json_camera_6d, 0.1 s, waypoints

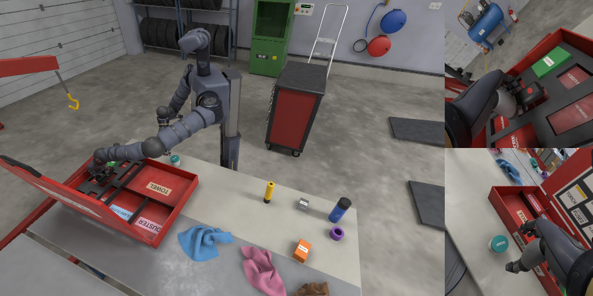R -324 2 1268, 0 74 67, 10 67 -74, 84, tips 15 -2 124, 21 98 126, 4 96 125, -12 96 122, -28 96 106. L -670 139 1176, -1 74 67, 91 29 -31, 31, tips 15 -23 124, 21 -69 125, 4 -69 125, -12 -69 121, -27 -66 109. Base. Camera 982, 1 -74 -67
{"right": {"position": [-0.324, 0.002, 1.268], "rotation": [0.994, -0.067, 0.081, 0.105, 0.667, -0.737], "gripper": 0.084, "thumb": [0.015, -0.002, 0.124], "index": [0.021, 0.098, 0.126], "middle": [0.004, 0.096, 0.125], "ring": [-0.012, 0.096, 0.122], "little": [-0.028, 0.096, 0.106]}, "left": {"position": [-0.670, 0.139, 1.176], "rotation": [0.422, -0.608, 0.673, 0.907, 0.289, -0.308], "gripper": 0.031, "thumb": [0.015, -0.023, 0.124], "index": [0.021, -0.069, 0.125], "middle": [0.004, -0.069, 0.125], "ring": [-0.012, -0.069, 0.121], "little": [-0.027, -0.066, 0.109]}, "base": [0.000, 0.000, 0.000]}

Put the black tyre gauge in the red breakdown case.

{"right": {"position": [-0.306, 0.012, 1.266], "rotation": [0.994, -0.073, 0.088, 0.114, 0.667, -0.736], "gripper": 0.082, "thumb": [0.015, -0.002, 0.124], "index": [0.021, 0.096, 0.126], "middle": [0.004, 0.097, 0.125], "ring": [-0.013, 0.096, 0.122], "little": [-0.028, 0.097, 0.106]}, "left": {"position": [-0.671, 0.154, 1.189], "rotation": [0.418, -0.608, 0.675, 0.908, 0.287, -0.304], "gripper": 0.016, "thumb": [0.016, -0.042, 0.120], "index": [0.021, -0.058, 0.122], "middle": [0.005, -0.062, 0.123], "ring": [-0.012, -0.066, 0.120], "little": [-0.027, -0.066, 0.109]}, "base": [0.001, 0.000, -0.001]}
